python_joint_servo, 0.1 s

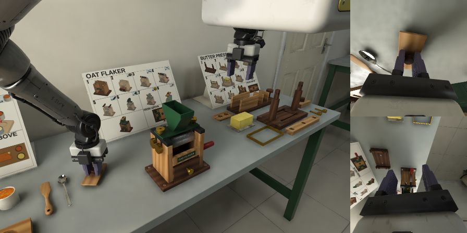R joints 55 60 -88 139 -123 84 -25, 299 -227 1139, 0 0 -100, -97 -26 0, 60. L joints 63 38 -128 82 -114 36 -152, 413 298 881, 0 0 -100, -59 -81 0, 20. Torso joints 703. Base. Camera -189 381 1349, 74 -50 -45, -56 -83 -1
right.servo_j([0.967, 1.039, -1.543, 2.419, -2.146, 1.474, -0.431])
right.gripper.move(0.060)
left.servo_j([1.102, 0.670, -2.226, 1.429, -1.996, 0.631, -2.659])
left.gripper.move(0.020)
torso.move(0.703)
base.move(0.000, 0.000, 0.000)

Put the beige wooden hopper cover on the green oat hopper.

left.servo_j([1.122, 0.688, -2.226, 1.467, -2.006, 0.649, -2.646])
left.gripper.move(0.014)
